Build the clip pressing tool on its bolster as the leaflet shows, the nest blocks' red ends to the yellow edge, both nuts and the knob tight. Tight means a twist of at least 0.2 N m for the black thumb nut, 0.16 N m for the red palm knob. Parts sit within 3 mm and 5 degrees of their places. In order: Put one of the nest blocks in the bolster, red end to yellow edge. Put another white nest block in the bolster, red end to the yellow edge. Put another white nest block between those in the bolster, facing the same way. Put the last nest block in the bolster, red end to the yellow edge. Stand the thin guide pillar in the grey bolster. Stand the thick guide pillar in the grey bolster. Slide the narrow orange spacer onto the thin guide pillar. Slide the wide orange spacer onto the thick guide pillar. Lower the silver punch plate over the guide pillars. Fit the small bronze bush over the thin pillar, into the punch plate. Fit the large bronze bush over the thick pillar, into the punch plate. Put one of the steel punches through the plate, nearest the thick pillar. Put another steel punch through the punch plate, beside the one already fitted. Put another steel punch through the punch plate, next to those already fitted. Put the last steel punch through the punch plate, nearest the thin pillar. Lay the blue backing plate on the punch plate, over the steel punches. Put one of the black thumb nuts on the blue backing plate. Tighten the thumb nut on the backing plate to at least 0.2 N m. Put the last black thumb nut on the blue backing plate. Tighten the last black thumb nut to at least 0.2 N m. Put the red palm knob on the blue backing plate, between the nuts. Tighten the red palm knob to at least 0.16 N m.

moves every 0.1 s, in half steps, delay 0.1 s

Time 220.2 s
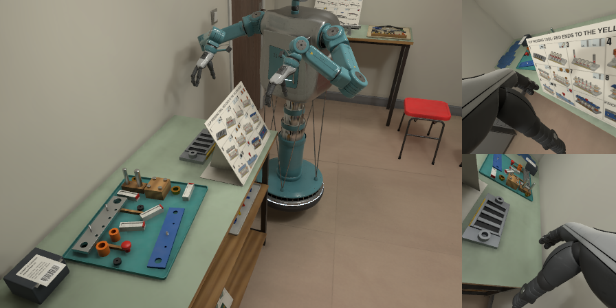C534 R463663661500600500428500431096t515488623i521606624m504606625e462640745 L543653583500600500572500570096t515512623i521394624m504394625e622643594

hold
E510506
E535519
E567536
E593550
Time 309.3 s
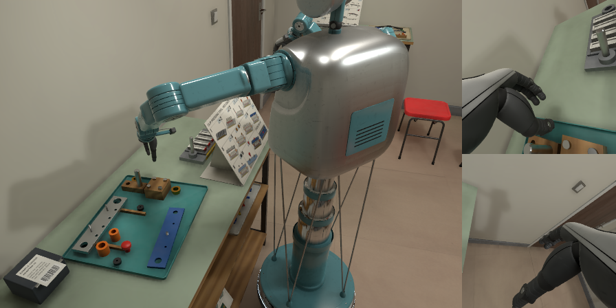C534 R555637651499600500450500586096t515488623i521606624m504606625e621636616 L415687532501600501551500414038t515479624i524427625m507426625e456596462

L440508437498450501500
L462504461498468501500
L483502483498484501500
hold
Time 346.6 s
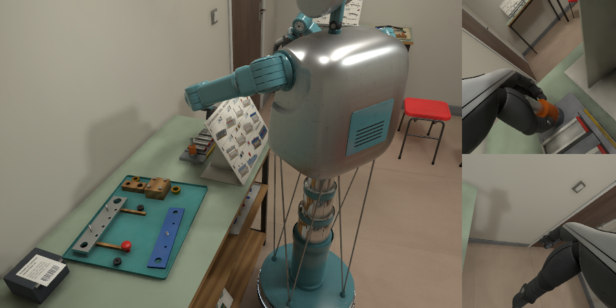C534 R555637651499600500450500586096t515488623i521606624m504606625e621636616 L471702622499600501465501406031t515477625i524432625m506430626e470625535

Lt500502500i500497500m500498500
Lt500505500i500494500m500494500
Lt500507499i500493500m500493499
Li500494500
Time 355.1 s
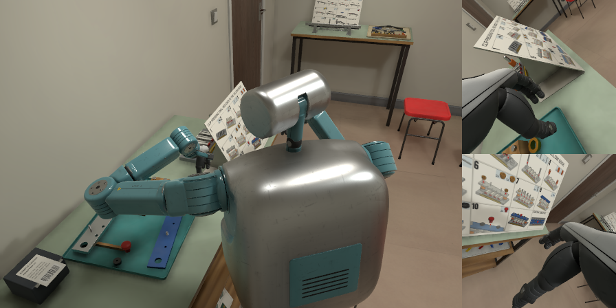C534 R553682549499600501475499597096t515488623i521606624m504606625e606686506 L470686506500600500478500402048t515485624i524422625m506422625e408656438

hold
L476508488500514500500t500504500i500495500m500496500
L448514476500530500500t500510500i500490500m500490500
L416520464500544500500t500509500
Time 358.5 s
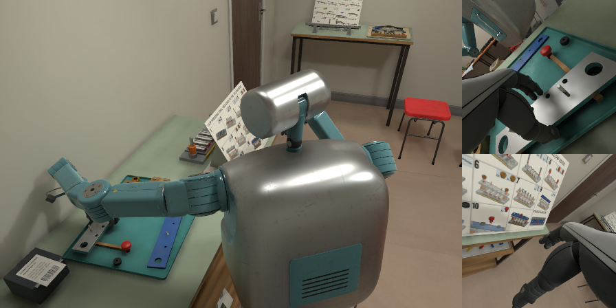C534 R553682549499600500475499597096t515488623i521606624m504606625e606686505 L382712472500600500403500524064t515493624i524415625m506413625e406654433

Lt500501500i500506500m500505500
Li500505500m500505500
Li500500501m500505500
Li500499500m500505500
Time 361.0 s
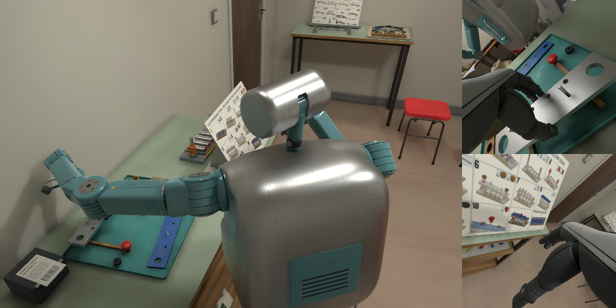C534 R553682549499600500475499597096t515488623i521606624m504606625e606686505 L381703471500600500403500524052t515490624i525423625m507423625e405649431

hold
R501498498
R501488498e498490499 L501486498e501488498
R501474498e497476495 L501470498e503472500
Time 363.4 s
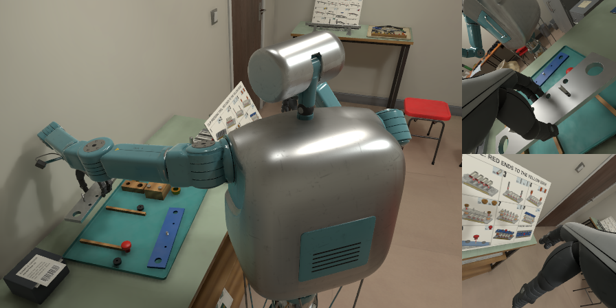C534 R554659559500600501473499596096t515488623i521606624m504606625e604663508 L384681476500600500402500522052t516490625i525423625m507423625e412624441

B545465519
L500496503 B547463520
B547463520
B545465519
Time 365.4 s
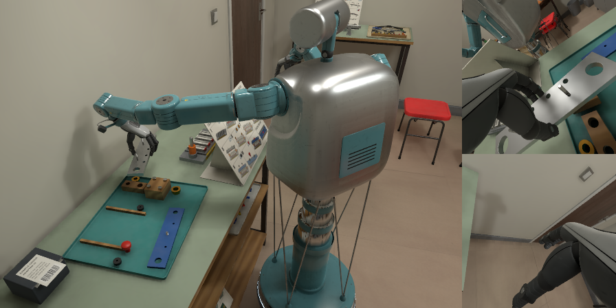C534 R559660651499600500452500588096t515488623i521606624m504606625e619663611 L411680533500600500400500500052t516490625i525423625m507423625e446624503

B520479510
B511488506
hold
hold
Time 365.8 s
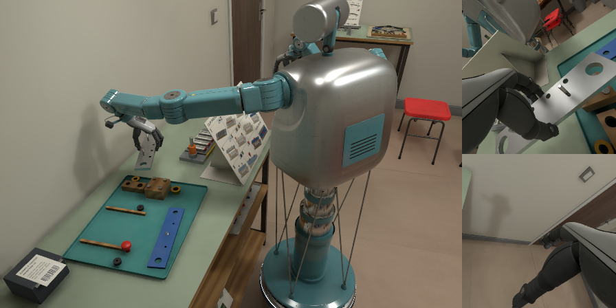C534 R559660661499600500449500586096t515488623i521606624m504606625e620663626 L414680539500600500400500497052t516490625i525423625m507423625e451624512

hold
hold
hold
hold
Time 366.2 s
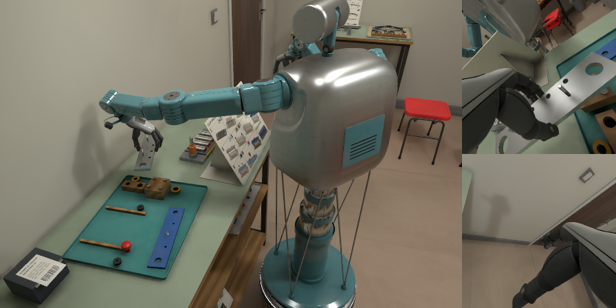C534 R558660660499600500450500586096t515488623i521606624m504606625e620663625 L414680539500600500400500497052t516490625i525423625m507423625e451624512

hold
L517498520500504500500
L536498543500508500500t501470495i498515498m499514497
L550498560500512500500
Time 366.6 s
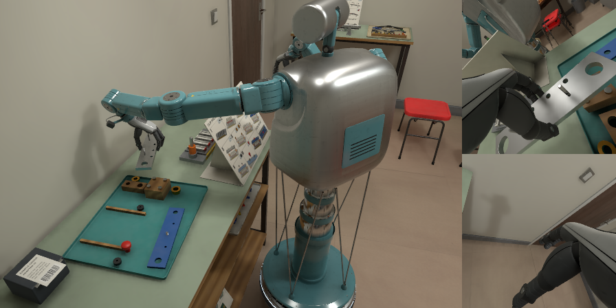C534 R558659660499600500450500586096t515488623i521606624m504606625e620663626 L416680542500600500400500499052t516490625i525423625m507423625e451624511

L557498570500514500500
L561498575500514500500
L563500578500514500500
L565500577500514500500
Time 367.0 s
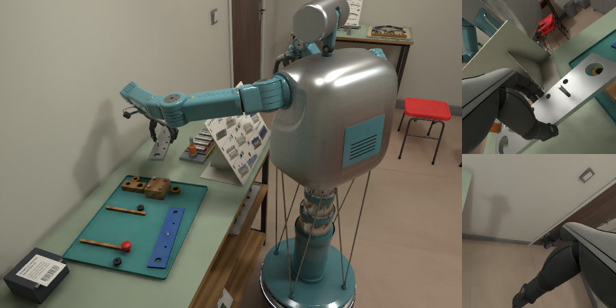C534 R559660660499600500450500586096t515488623i521606624m504606625e620663626 L430681559499600500401499510052t516490625i524423626m507423626e451627513

L566500575500514500500e505504538
L562498573502514499500e507502544
L560496573502514499500e508504553
L559498576500514500500e513506559
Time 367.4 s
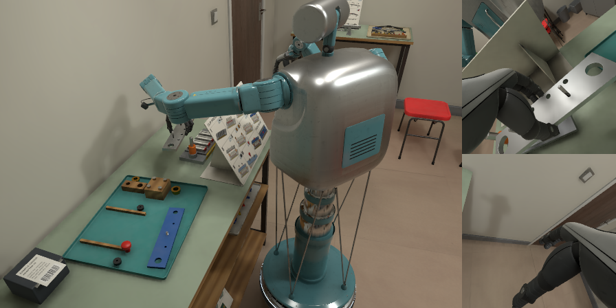C534 R559659660499600500450499586096t515488623i521606624m504606625e620663626 L442681573499600500402499520052t516490625i524423626m507423626e452628520

L560498577500514500500e518506566
L559500576500514500500e525504569
L558500571500514500500
L550500560500512500500
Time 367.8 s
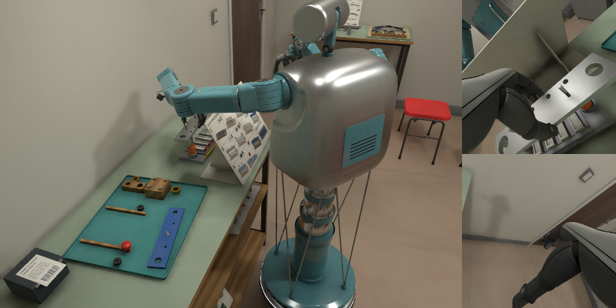C534 R559659660499600500450499586096t515488623i521606624m504606625e620663626 L455682589499600499405500530052t516490625i524423626m507423626e456629534

L538500546501510502500
L521498526
hold
hold
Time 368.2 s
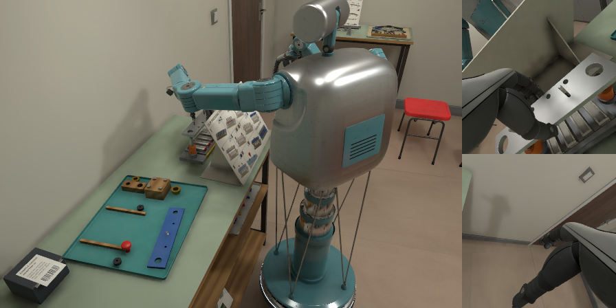C534 R559660660499600500450500586096t515488623i521606624m504606625e620663626 L462682597499600499407499536052t515490625i524423626m507423626e461630544

hold
L502510499
L500522497499500498500
L500526497
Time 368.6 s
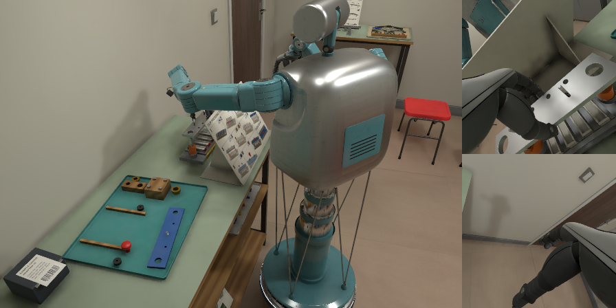C534 R559659660499600500450500586096t515488623i521606624m504606625e620663626 L462684597499600500407499535052t515490625i524423626m507423626e461630544

L502526499
L502532499
L499538498
L499538498
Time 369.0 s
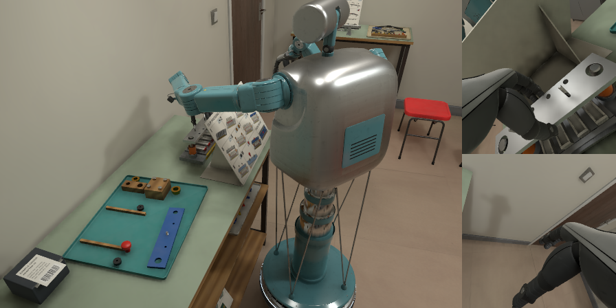C534 R559659660499600500450500586096t515488623i521606624m504606625e620663626 L462691597500600499406500535052t515490625i524423626m507423626e463633545

L499532498
L500516500
hold
hold
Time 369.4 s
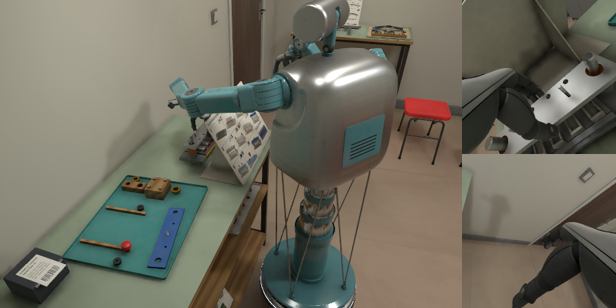C534 R559660660499600500450500586096t515488623i521606624m504606625e620663626 L462697597499600499407500535052t515490625i524423626m507423626e464636546

hold
L500500500t500485499i499508499m499507499
Lt501500500i500501500m500501500
Lt500501500i500499500m500499500
Lt500501500i500498500m500498500
Lt500501500i500498500m500498500
Lt500502500i500497500m500497500
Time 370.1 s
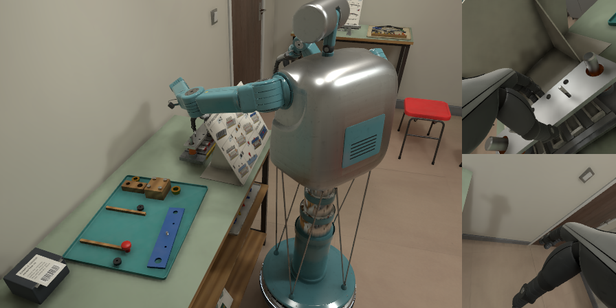C534 R559659660499600500450499586096t515488623i521606624m504606625e620663626 L462697597499600499406500535057t515493625i524421626m506421626e464636546

Lt500506500i500490500m500491500
Lt500504500i500492500
Lt500501500
Lt500498500
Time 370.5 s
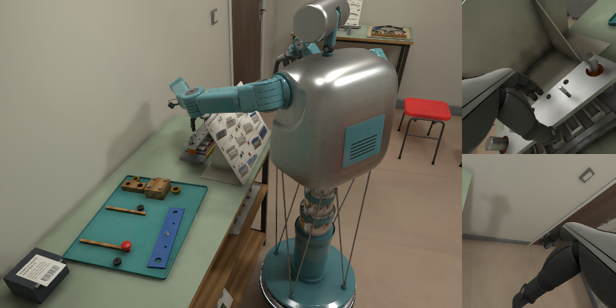C534 R559660660499600500450500586096t515488623i521606624m504606625e620663626 L462697597499600499406500535070t515497625i524412626m506412626e464636546

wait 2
L498474497500498500500
L494450492500490500500e476476473
L476444473500462500500e459476436
L453452452500434500500e451482397
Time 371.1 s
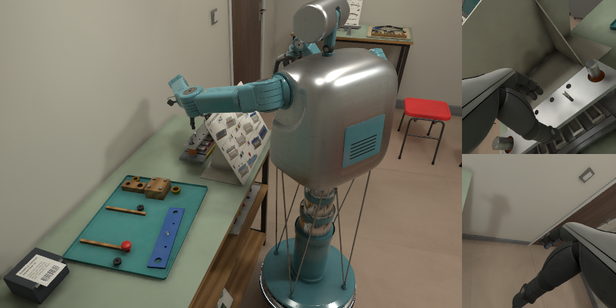C534 R559660660499600500450500586096t515488623i521606624m504606625e620663626 L461692596499600499405499533069t516495625i524412626m506412626e462634543

L439464438502416499500e455486375
L435476436502410499500
L436488438502410499500
L436504438500412500500
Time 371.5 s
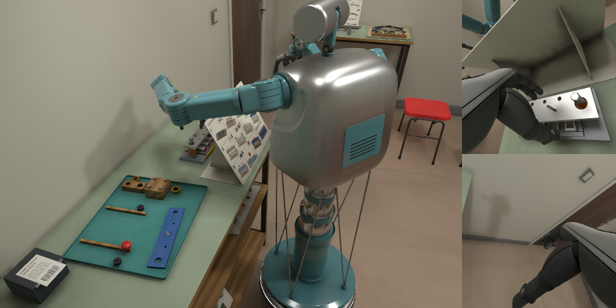C534 R559659660499600500449499586096t515488623i521606624m504606625e620663626 L450684584499600499403499476069t516495625i524412626m506412626e453631519

L435518436500410500500
L436528435502410499500
L436532435503410500500
L436534435501412502500
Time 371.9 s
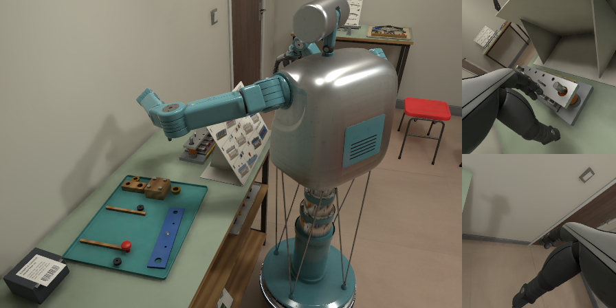C534 R559660660499600500450500586096t515488623i521606624m504606625e620663626 L436687571500600499439499421069t516495625i524412626m506412626e453627494

L433532437500412500500
L431532439500410500500
L437530439501412502500
L443530438501418502500
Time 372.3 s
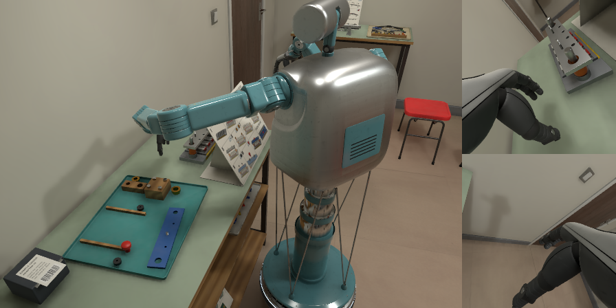C534 R559659660499600500450500586096t515488623i521606624m504606625e620663626 L422694557500600499501499400069t516495625i524412626m506412626e456620479

L448526444501424502500
L448526451501430502500
L450526455500432500500
L449528453500430500500
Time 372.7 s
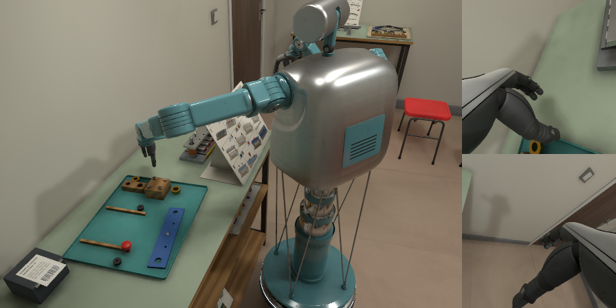C534 R559659660499600500450499586096t515488623i521606624m504606625e620663626 L410700545500600500555500416069t516495625i524412626m506412626e458615474

L446528452500430500500
L450526457498438501500
L460522465498448501500
L476514480500468503500
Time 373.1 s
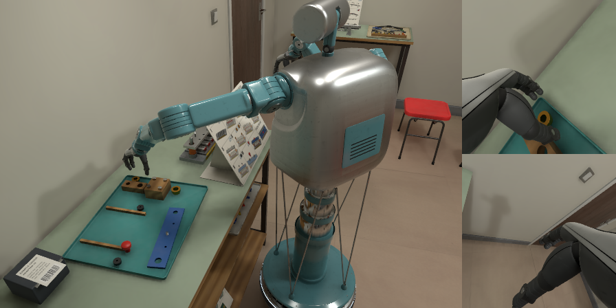C534 R559659660499600500450499586096t515488623i521606624m504606625e620663626 L399705536501600500588499452069t516495625i524412626m506412626e458618475

L490506493500486503500
hold
L500500500
Lm500501500
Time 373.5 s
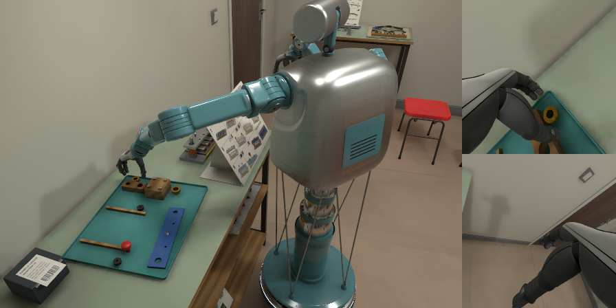C534 R559659660499600500450499586096t515488623i521606624m504606625e620663626 L396707533500600500594500466069t516495625i524412626m506412626e457619476

L500510500t500494500i500505500m500507500
L502522499t500489500i500510500m500512500
L502530499499502498500t500489500i500510500m500507500
L502528499t500497499i500504499m500506499
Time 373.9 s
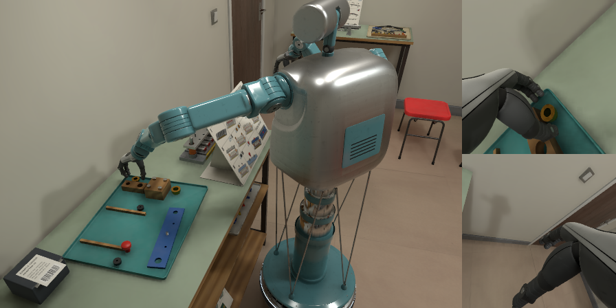C534 R559659660499600500450499586096t515488623i521606624m504606625e620663626 L396710533500600500594500465053t516488625i524419626m506420626e457620477

L502518499t499497499i500503499
Li499503499m500503499
Lt500501500i499500500m500501500
Lt500498500i500501500m500501500
Lt500500501i500499500
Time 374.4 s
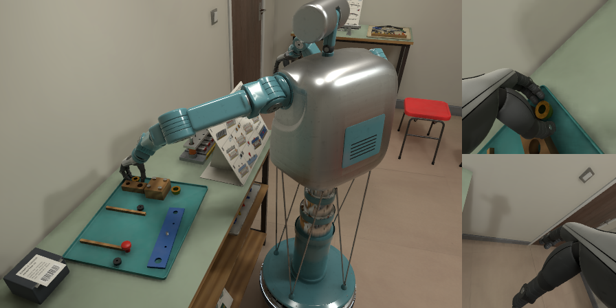C534 R559659660499600500450499586096t515488623i521606624m504606625e620663626 L397713533500600500594499465046t515484624i523423625m506424625e457623478

Lt500495500i500504500m500505500
hold
Lt500495500i500504500m500505500
Lt500496500i500504500m500505500
Lt500496500m500504500
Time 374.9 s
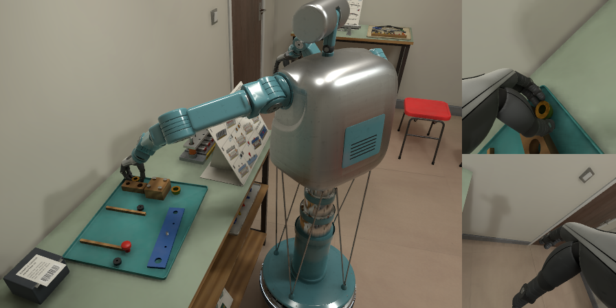C534 R559659660499600500450499586096t515488623i521606624m504606625e620663626 L397713533500600500594499465037t515480624i523427625m506429625e457623478

Lt500496500i500503500m500505500
Lt500496500i500503500m500505500
Lt500496500i500503500m501500500
Lt500501500i500503501m500499500
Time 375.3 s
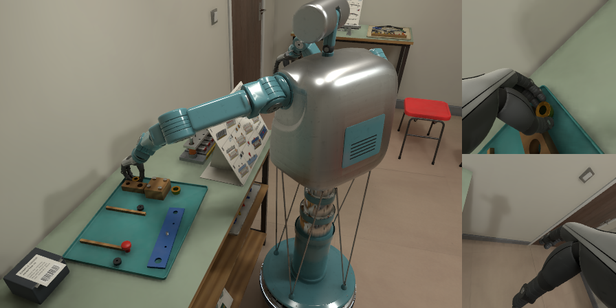C534 R559659660499600500450499586096t515488623i521606624m504606625e620663626 L397713533500600500594500465029t515476624i523431625m506434626e457623478

Li500503501
Li500504500
Li500507500
Lt500496499i500503499m500502499
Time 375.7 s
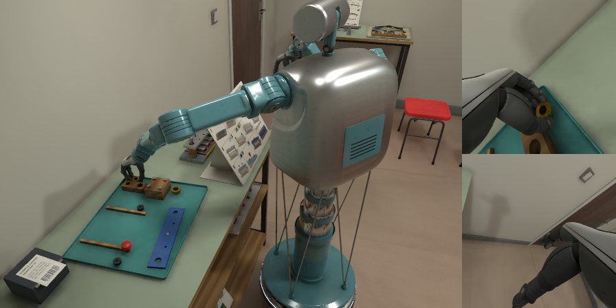C534 R559659660499600500450499586096t515488623i521606624m504606625e620663626 L397713533500600500594500465029t515477624i524435626m506433626e457623478

Lt501491499i500503499m500504499
Lt501490499m500504499
L500496500i499504499
L498492501t501491498i499505499m500504499
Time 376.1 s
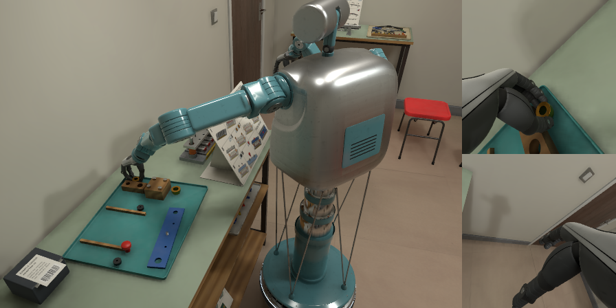C534 R559659660499600500450499586096t515488623i521606624m504606625e620663626 L397713533500600500594500465025t515475624i524436626m506434625e457623478

L498480501t501489497i499506498m500505498
L500466500
L502460499
L502464499
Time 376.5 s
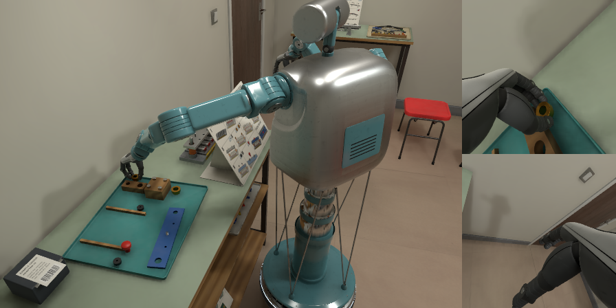C534 R559659660499600500450500586096t515488623i521606624m504606625e620663626 L396709533500600500594500465025t515475624i524436625m506435625e457620477

L501476502t501488497i499507498m500505498
Lt501487497m500506498
Lt501485497i498508498m500507498
Lt501485496
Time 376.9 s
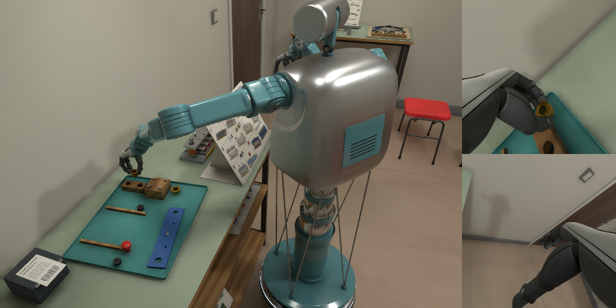C534 R559659660499600500450499586096t515488623i521606624m504606625e620663626 L397704533500600499594500465024t515475624i524436625m507435625e458617475

hold
L511494509500512500500m499507497
L530484521500532500500
L554474538501554502500
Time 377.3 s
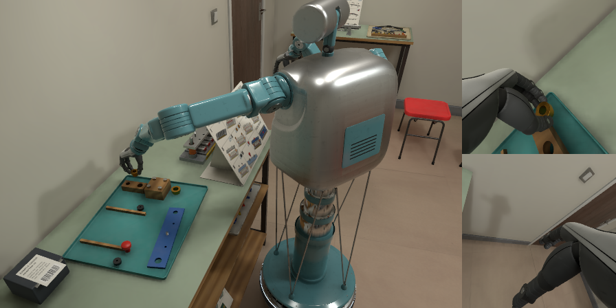C534 R559659660499600500450500586096t515488623i521606624m504606625e620663626 L398703534500600500592499462024t515474624i524436626m506435625e458617475

L574466552501572502500
L582462559500580500500
L579462559500580500500
L579464559500580500500
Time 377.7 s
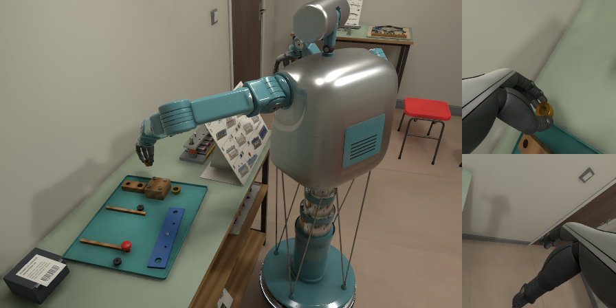C534 R559659660499600500450499586096t515488623i521606624m504606625e620663626 L412697543499600500564500423024t515474624i523436626m506435625e459612472

L585462560500584500500
L588460565502588499500
L589458566502590499500
L589460566500588500500
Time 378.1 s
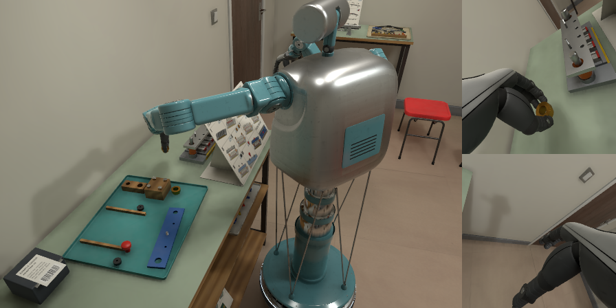C534 R559659660499600500450499586096t515488623i521606624m504606625e620663626 L429689556498600500508500400024t515474624i523436626m506435625e459613473

L589464562500586500500
L580468553500578500500
L561474540500560500500
L537484525498538501500
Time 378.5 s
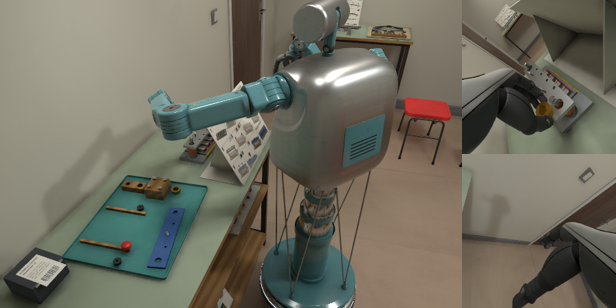C534 R559659660499600500450500586096t515488623i521606624m504606625e620663626 L447681569497600502449500414024t515474624i523436626m506435625e455622482

L517492513
L505498504499504498500
hold
hold
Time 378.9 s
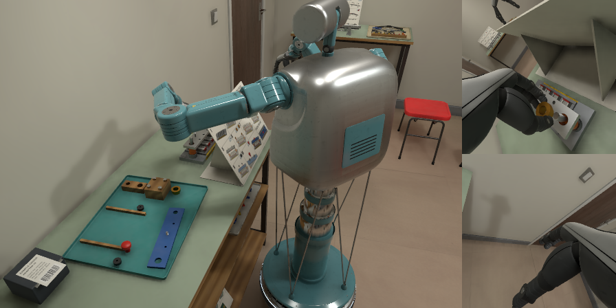C534 R559659660499600500450499586096t515488623i521606624m504606625e620663626 L452679572497600502435499424024t515474624i523436626m506435625e454625487

L499510498e498492501
L498520497e500500500
L496522498e500502503
L499522498499500498500e499506506
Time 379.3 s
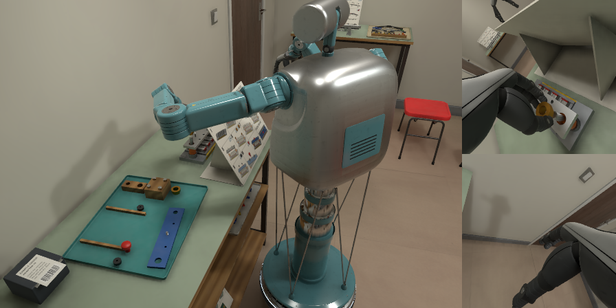C534 R559659660499600500450499586096t515488623i521606624m504606625e620663626 L452681572498600501435500424024t515474624i523436626m506435625e454625487

L499518498
L502518499
L500510500
hold
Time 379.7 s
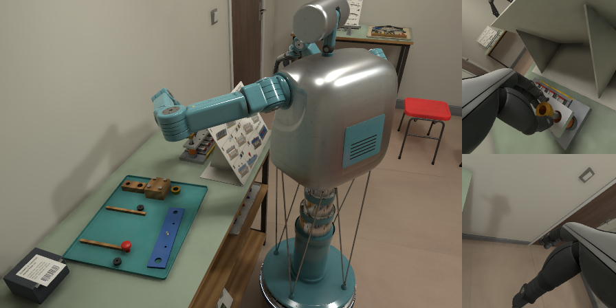C534 R559660660499600500450500586096t515488623i521606624m504606625e620663626 L452685571499600501435500424024t515474624i523436626m506435625e454626488

hold
hold
L501516502
L501532504
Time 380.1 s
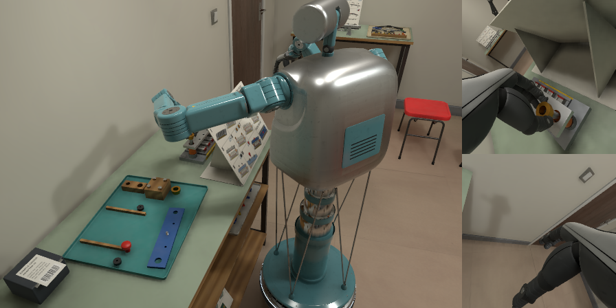C534 R559659660499600500450499586096t515488623i521606624m504606625e620663626 L452686571499600501435500424024t515474624i523436626m506435625e454626488

L500538503
L500532500
L501518502
hold
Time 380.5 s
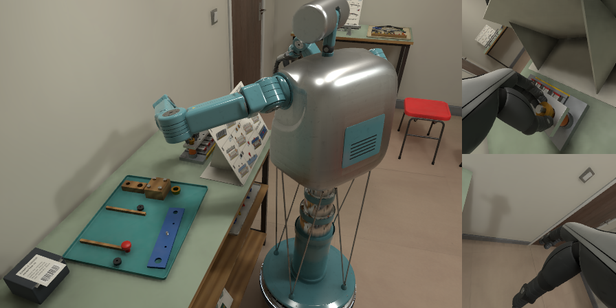C534 R559659660499600500450500586096t515488623i521606624m504606625e620663626 L452693572499600501435500424024t515474624i523436626m506435625e454629489

L500500500
L500500500
Lt500489497i499506498m500505498
Lt500496499i500502499m500502499
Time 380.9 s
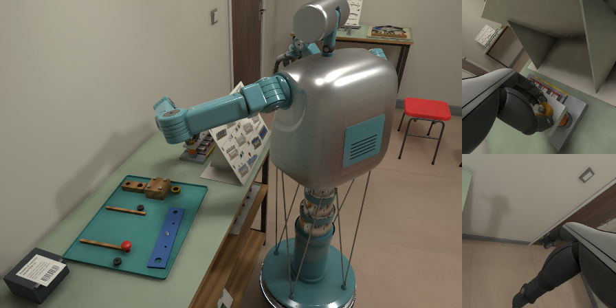C534 R559659660499600500450499586096t515488623i521606624m504606625e620663626 L452694572498600501435500424024t515474624i523436626m506435625e454629490

Lt500501500i500499500m500499500
Lt500501500i500498500m500499500
Lt500501500i500498500m500498500
Lt500502500i500498500m500498500
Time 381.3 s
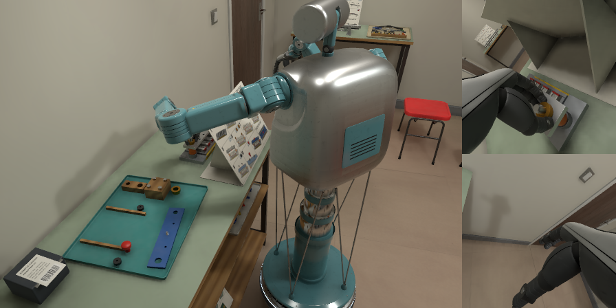C534 R559659660499600500450499586096t515488623i521606624m504606625e620663626 L452694572498600501435500424027t515476624i524434626m506434625e454629490

Lt500505500i500493500m500494500
Lt500506500i500491500m500493500
Lt500503500m500494500
Lt500501500i500497500
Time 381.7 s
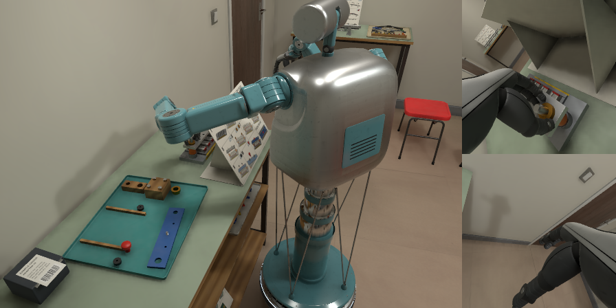C534 R559659660499600500450499586096t515488623i521606624m504606625e620663626 L452694572498600501435500424038t515481624i524428626m506428625e454629490

L500496500
L500476500
L498452497
L496440481500494500500m501500500
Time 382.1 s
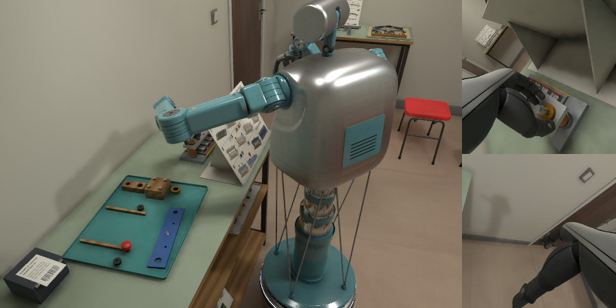C534 R559660660499600500450500586096t515488623i521606624m504606625e620663626 L452690572498600501435500424042t515482624i524425625m506425625e454627489

L492446461500486500500
L485482427499474498500
L477520403500464497500
L476542391500460497500
